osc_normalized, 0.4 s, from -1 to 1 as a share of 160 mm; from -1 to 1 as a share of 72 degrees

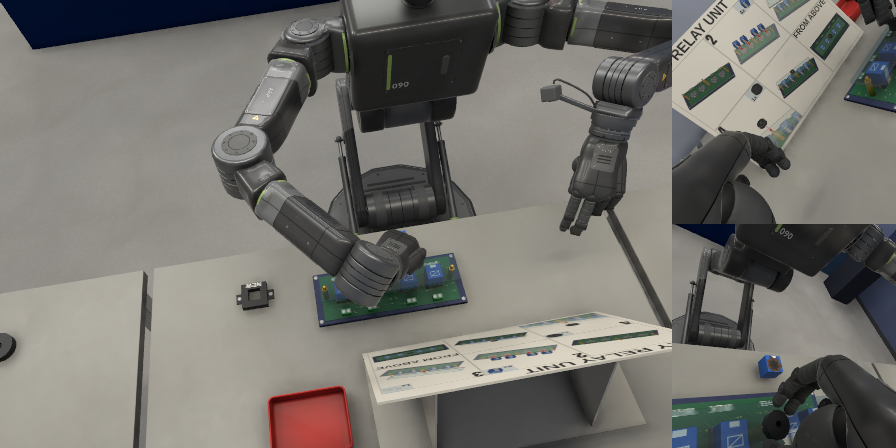R 515 -145 74, -1 0 -100, -80 60 1, 31, tips 15 24 124, 24 70 126, 6 70 126, -10 40 66, -22 39 60. L 472 184 121, 0 -1 -100, -91 42 -1, 67, tips 15 -6 124, 24 -88 125, 7 -88 126, -10 -40 66, -21 -39 60. Base. Camera 940 -234 923, -54 1 -84, 14 99 -8

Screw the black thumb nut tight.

[0.007, -0.014, -0.001, -0.006, -0.005, 0.002, 0.57, 0.001, 0.025, 0.000, 0.000, -0.044, -0.003, 0.000, -0.041, 0.005, 0.000, 0.000, 0.000, 0.000, 0.000, 0.000, 0.000, 0.000, 0.000, 0.000, 0.000, 0.000, -0.41, 0.000, 0.000, 0.000, 0.000, 0.000, 0.000, 0.000, 0.000, 0.000, 0.000, 0.000, 0.000, 0.000, 0.000, 0.000, 0.000, 0.000, 0.000]
